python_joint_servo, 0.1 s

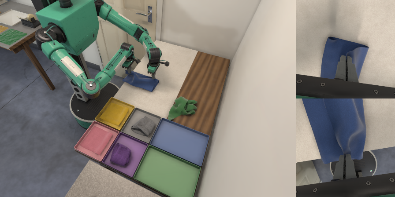R joints 65 17 -79 108 67 -100 86, 467 14 82, 0 0 -100, 1 -100 0, 2. L joints 62 9 -58 75 55 -105 53, 663 24 99, 0 0 -100, 1 -100 0, 2. Torso joints 622. Base. Camera 1018 -820 1013, -26 56 -79, 90 43 0
right.servo_j([1.126, 0.302, -1.383, 1.884, 1.174, -1.739, 1.501])
right.gripper.move(0.002)
left.servo_j([1.078, 0.165, -1.010, 1.302, 0.954, -1.835, 0.920])
left.gripper.move(0.002)
torso.move(0.622)
base.move(0.000, 0.000, 0.000)

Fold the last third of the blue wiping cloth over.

right.servo_j([1.118, 0.275, -1.393, 1.860, 1.158, -1.729, 1.505])
right.gripper.move(0.000)
left.servo_j([1.062, 0.192, -1.008, 1.317, 0.951, -1.826, 0.905])
left.gripper.move(0.000)
